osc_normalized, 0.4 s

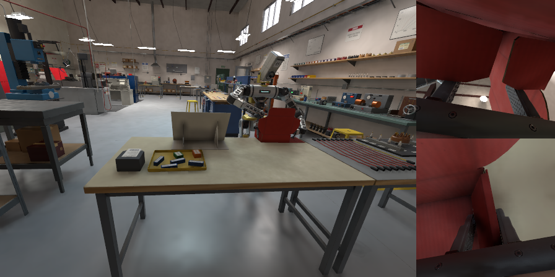R 456 -120 32, 52 -6 -85, 2 -100 8, 36. L 427 95 83, 19 -98 1, 98 19 0, 72. Base. Camera 1845 -714 485, -94 9 -32, 8 100 5

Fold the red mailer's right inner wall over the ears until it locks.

[-0.003, -0.058, -0.003, 0.142, 0.005, 0.008, 0.64, 0.000, 0.000, 0.000, 0.000, 0.000, 0.000, -0.31, 0.000, 0.000, 0.000]
